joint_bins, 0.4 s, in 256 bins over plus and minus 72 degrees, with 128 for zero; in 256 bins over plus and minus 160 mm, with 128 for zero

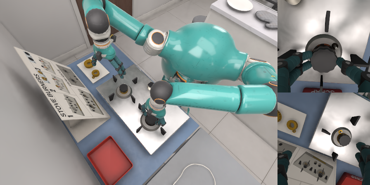R joints 105 120 -40 122 126 -108 -50, 331 -376 196, 0 0 -100, 0 100 0, 126, tips 0 -75 146, 12 74 147, -12 74 147. L joints 154 27 -99 85 -54 76 146, 434 -113 101, 0 0 -100, 43 90 0, 47, tips 0 33 145, 12 -30 146, -12 -31 146. Torso joints 330. Base. Camera 664 -113 721, -46 -15 -88, -38 92 4

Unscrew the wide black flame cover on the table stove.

128 128 128 128 128 128 128 255 128 128 128 128 128 128 128 128 128 125 128 133 128 124 131 104 124 128 135 128 128 119 128 128 120 128 128 128 128 128
